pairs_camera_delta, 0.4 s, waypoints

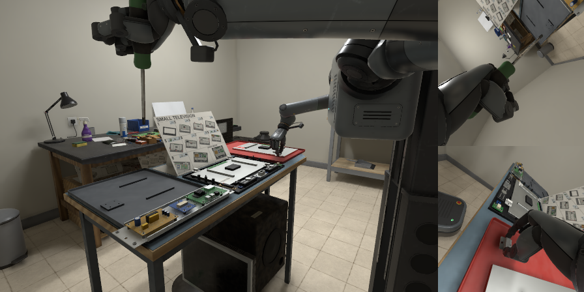R 329 39 1316, -1 98 20, -75 13 -65, 10, tips 16 26 123, 25 61 125, 6 45 63, -13 42 57. L -190 -164 364, -98 16 -9, 11 8 -99, 0, tips 23 -35 94, 25 -44 66, 6 -38 65, -13 -38 60. Base. Camera 370, -1 -98 -22

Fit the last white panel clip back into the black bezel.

R: position x=-27 y=-20 z=-27 rotation rx=+0.2 ry=+9.5 rz=+1.8 grip=-10 thumb thumb_x=+2 thumb_y=+10 thumb_z=-2 index index_x=-1 index_y=-8 index_z=-2 middle middle_x=+0 middle_y=+0 middle_z=+0 ring ring_x=+0 ring_y=+0 ring_z=+0 | L: position x=+0 y=+0 z=+0 rotation rx=+0.0 ry=+0.0 rz=-0.1 thumb thumb_x=+0 thumb_y=-1 thumb_z=+0 index index_x=+0 index_y=-1 index_z=-2 middle middle_x=+0 middle_y=+1 middle_z=-6 ring ring_x=+0 ring_y=+0 ring_z=+0 | base forward=+0 left=+0 turn_left=+0.0
